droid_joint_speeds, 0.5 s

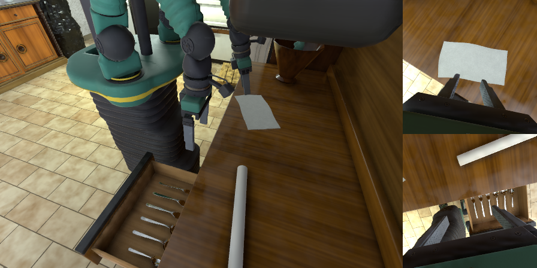R joints 27 14 9 128 -3 38 -16, 371 -304 358, 0 0 -100, 0 -100 0, 110. L joints -30 24 -3 118 -22 28 66, 464 45 342, 26 9 -96, 33 -94 0, 53. Torso joints 769. Camera 513 -698 751, -23 69 -69, 94 33 2

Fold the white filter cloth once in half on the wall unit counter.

[0.00, 0.00, 0.00, 0.00, 0.00, 0.00, 0.01, 0.00, 0.23, 0.15, -0.21, 0.24, -0.38, -0.52, 0.19, 0.56, 0.000]
